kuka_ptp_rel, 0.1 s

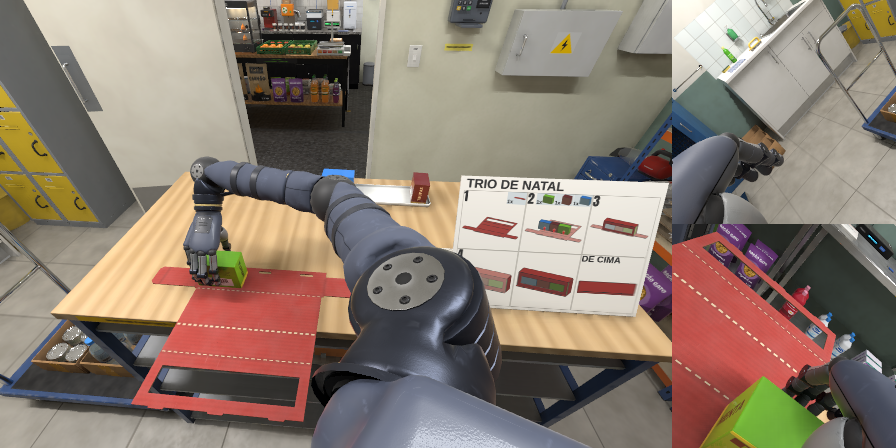R joints 63 52 -59 62 107 -99 -104, 525 -372 959, 0 0 -100, -37 93 0, 79, tips 15 -1 125, 21 93 126, 4 93 126, -13 93 122, -27 93 108. L joints 22 57 -11 126 40 -77 36, 528 319 1068, 24 0 -97, -97 0 -24, 96, tips 16 13 123, 21 -106 124, 4 -106 125, -13 -107 122, -28 -104 102. Torso joints 755. Base. Head -66 40. Camera 85 -77 1475, 31 -69 -65, -91 -41 0

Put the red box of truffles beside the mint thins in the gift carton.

R: PTP_REL {A1 0.99, A2 0.40, A3 -0.74, A4 0.48, A5 0.70, A6 -0.23, A7 0.54}
R: GRIP(79.9)
L: PTP_REL {A1 -0.08, A2 0.03, A3 0.04, A4 0.01, A5 0.00, A6 0.06, A7 0.00}
